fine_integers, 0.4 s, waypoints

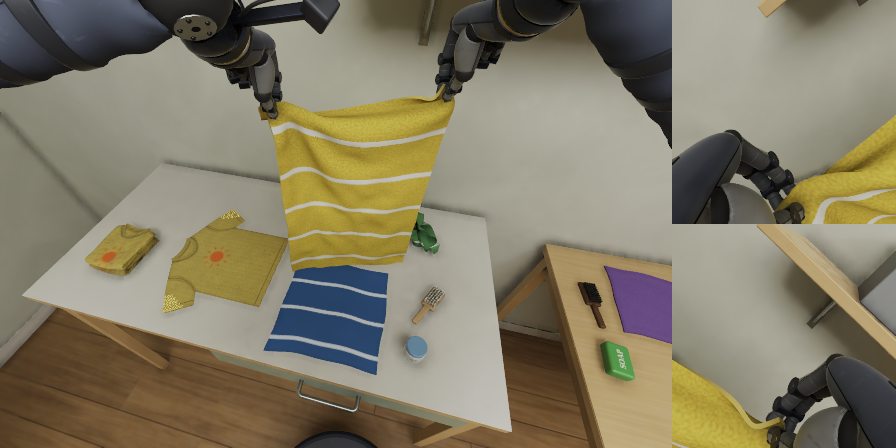R 545 -163 618, 21 0 -98, 98 0 21, 0, tips 17 43 123, 23 55 125, 7 54 124, -10 43 56, -22 42 51. L 545 99 592, 20 0 -98, -98 0 -20, 1, tips 20 -41 123, 23 -59 126, 5 -55 124, -10 -43 56, -22 -42 51. Base. Head 0 49. Camera 128 0 802, 66 0 -75, 0 -100 0
54472,-16307,61751,21080,21134,2268,0,1677,4282,12281,2324,5473,12501,708,5380,12421,-1046,4273,5579,-2205,4201,5112,54451,9893,59205,-21127,21120,-2178,91,1981,-4077,12258,2295,-5851,12552,498,-5484,12396,-1001,-4302,5630,-2223,-4215,5106,0,0,0,-6,8500

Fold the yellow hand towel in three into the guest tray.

54501,-16313,61770,21075,21137,2272,0,1832,6255,11323,2085,4277,11998,533,4543,11934,-1018,4256,5614,-2163,4200,5114,54480,9891,59224,-21132,21115,-2176,48,1778,-6028,11378,2097,-4482,12023,503,-4731,11970,-1044,-4263,5701,-2192,-4224,5110,21,0,9,-2,8499
